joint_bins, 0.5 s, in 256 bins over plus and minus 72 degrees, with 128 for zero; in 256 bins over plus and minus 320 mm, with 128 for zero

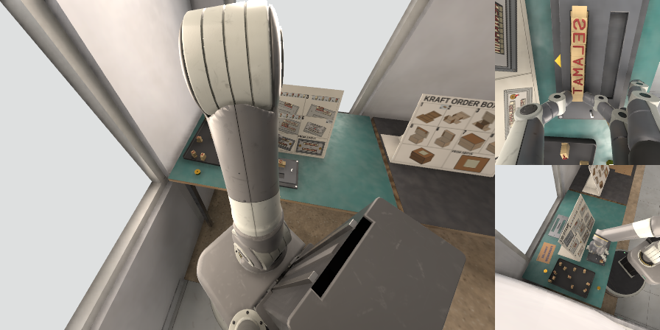R joints -2 11 -46 130 -4 49 172, 341 -260 41, -2 -2 -100, -57 82 -1, 16, tips 0 -21 175, 30 100 175, 0 19 178, -30 95 176. Torso joints 619. Base. Head -42 54. Camera -6 107 678, 43 -40 -81, -68 -74 0

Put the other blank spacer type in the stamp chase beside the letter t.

116 125 116 126 124 134 128 46 128 126 128 128 131 125 128 130 128 128 133 126 128 128 128 128 128 128
